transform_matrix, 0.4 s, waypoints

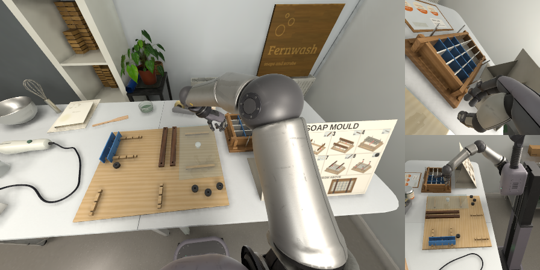R 532 -113 138, -3 -6 -100, -3 -100 6, 18, tips 12 24 104, 20 55 106, 5 55 105, -8 34 55. Base. Head -6 49. Camera 129 -11 564, 66 -6 -75, -10 -100 0
matrix: 0.999 -0.026 -0.032 0.532 -0.028 -0.998 -0.060 -0.113 -0.030 0.061 -0.998 0.138; gripper: 0.018; thumb: 0.012 0.024 0.104; index: 0.020 0.055 0.106; middle: 0.005 0.055 0.105; ring: -0.008 0.034 0.055
base: 0.000 0.000 0.000
head: -0.098 0.850

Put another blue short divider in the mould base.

matrix: 0.999 -0.026 -0.028 0.532 -0.028 -0.998 -0.063 -0.112 -0.027 0.063 -0.998 0.138
base: 0.003 0.107 0.000
head: -0.099 0.841
